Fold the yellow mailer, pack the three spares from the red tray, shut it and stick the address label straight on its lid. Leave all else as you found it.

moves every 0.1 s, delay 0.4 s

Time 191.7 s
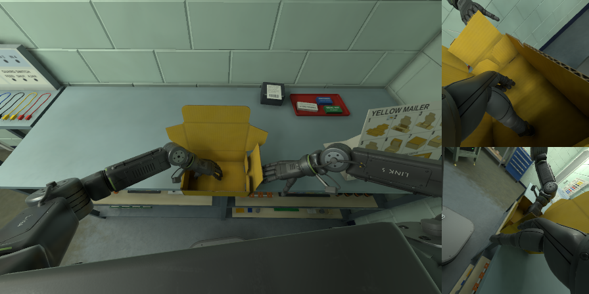C556 R549638302497600500400497509078t525502606i518592603m503592605r489597600l474592582e624561261 L485662317503600501400503502081t513510602i518411604m503410605r489410602l477414587e407598274 E493556

hold
hold
Rm500501500
hold
Rm500502500
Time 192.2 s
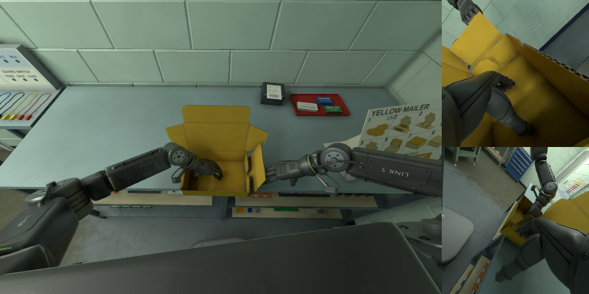C556 R549638302497600500400497509080t513490603i518589604m503588606r489590602l477585587e624561261 L485662317503600501400503502081t513510602i518411604m503410605r489410602l477414587e407598274 E493556

hold
hold
Rm500501499
hold
hold
hold
Rm500501500
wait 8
Rm501500500
hold
Lt499495501
hold
hold
hold
Rm499500500
hold
hold
R493499504500499501500
R487498507500498502500
R479497511500498503500e494520509
R475497513500498504500
R474500515500498504500
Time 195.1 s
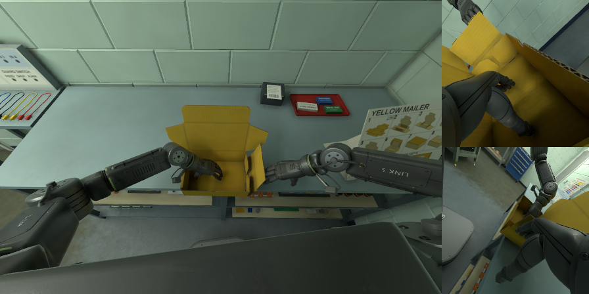C556 R549637302496600500400496508080t513490603i518589604m503590605r489590602l477587586e624562261 L485662317503600501400503502081t513510602i518411604m503410605r489410602l477414587e407598274 E493556

R476503516500499504500m500501500 Lt500495501
R477503516500500504500
R478502515t500501500m500501500r500499500
R477501514501500504500
R476504513501500504500t500502501i499501500m499500500r500498500l500499500
